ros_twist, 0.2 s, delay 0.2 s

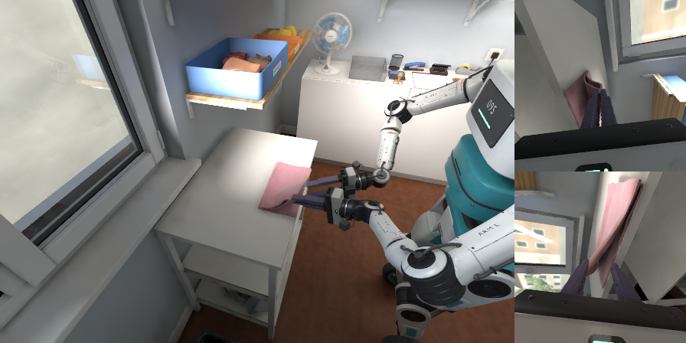R 546 16 825, 92 33 -23, -22 -8 -97, 52. L 586 114 859, 96 -15 -24, 24 -3 97, 5. Base. Camera 485 739 1545, 28 -70 -66, -94 -35 -2

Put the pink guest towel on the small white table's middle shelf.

right_twist: {linear: {x: 0.090, y: -0.028, z: 0.001}, angular: {x: 0.01, y: -0.01, z: -0.15}}
right_gripper: {position: 0.049}
left_twist: {linear: {x: 0.000, y: 0.000, z: 0.000}, angular: {x: 0.00, y: 0.00, z: 0.00}}
left_gripper: {position: 0.000}
cmd_vel: {linear: {x: 0.000, y: 0.000}, angular: {z: 0.00}}
